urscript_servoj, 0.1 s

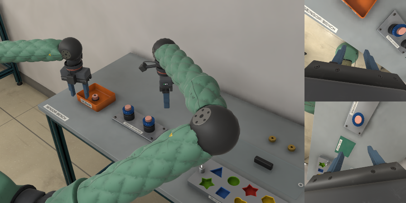R joints -21 127 29 111 123 -81 107, 659 -415 188, 0 1 -100, 96 29 0, 70. L joints 107 25 -84 109 -71 97 -95, 636 -51 164, 0 0 -100, 0 -100 0, 52. Torso joints 453. Camera -425 -770 1042, 74 29 -60, 31 -95 -6
servoj([-0.3596, 2.2155, 0.5023, 1.9322, 2.1514, -1.4118, 1.8739]) # right
rq_move(92) # right
servoj([1.8722, 0.4445, -1.4742, 1.8981, -1.2432, 1.6918, -1.6571]) # left
rq_move(134) # left
set_torso([0.453])

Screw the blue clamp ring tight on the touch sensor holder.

servoj([-0.3456, 2.2019, 0.4888, 1.9220, 2.1409, -1.4310, 1.8553]) # right
servoj([1.8720, 0.4466, -1.4739, 1.8991, -1.2432, 1.6918, -1.6581]) # left
